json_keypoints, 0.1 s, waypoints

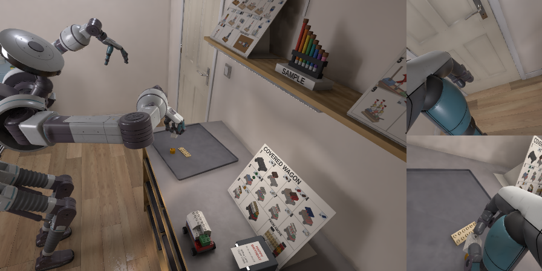R 767 -192 109, 1 -1 -100, 63 -78 1, 7, tips 24 38 134, 26 77 136, 9 55 79. L 600 481 329, 0 0 -100, -98 -18 0, 119, tips 21 14 152, 30 -130 154, 6 -130 154. Camera 269 -1279 866, 46 71 -53, 87 -47 11
{"right": {"points": [765.7, -191.0, 229.4, 758.8, -181.2, 109.3, 775.9, -202.6, 109.6], "thumb": [24.2, 38.2, 133.7], "index": [26.3, 76.8, 135.6], "middle": [8.8, 55.3, 79.5]}, "left": {"points": [599.7, 481.1, 449.0, 531.3, 468.8, 329.0, 668.2, 493.2, 329.0], "thumb": [21.4, 13.5, 151.9], "index": [29.9, -129.6, 153.6], "middle": [5.8, -130.2, 154.5]}}

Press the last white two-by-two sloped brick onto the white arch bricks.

{"right": {"points": [763.3, -219.3, 232.9, 758.2, -212.7, 112.7, 770.2, -228.8, 113.0], "thumb": [25.2, 46.1, 130.6], "index": [27.3, 69.9, 132.5], "middle": [8.8, 55.4, 79.4]}, "left": {"points": [599.8, 480.5, 449.0, 531.2, 468.9, 329.1, 668.2, 492.5, 329.0]}}
